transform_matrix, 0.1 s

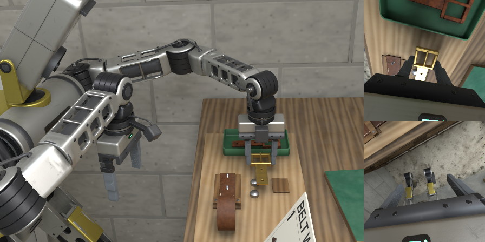R 330 -117 162, 0 0 -100, 0 -100 0, 110. L 568 175 56, 1 0 -100, 98 21 1, 51. Camera 740 -880 764, -30 82 -48, 95 31 -6
right matrix: 1.000 0.000 -0.001 0.330 0.000 -1.000 0.000 -0.117 -0.001 0.000 -1.000 0.162; gripper: 0.110
left matrix: -0.214 0.977 0.008 0.568 0.977 0.214 0.003 0.175 0.001 0.009 -1.000 0.056; gripper: 0.051

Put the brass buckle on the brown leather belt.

right matrix: 1.000 0.000 0.000 0.330 0.000 -1.000 0.000 -0.117 0.000 0.000 -1.000 0.162
left matrix: -0.214 0.977 0.001 0.522 0.977 0.214 -0.001 0.164 -0.001 0.000 -1.000 0.056; gripper: 0.041
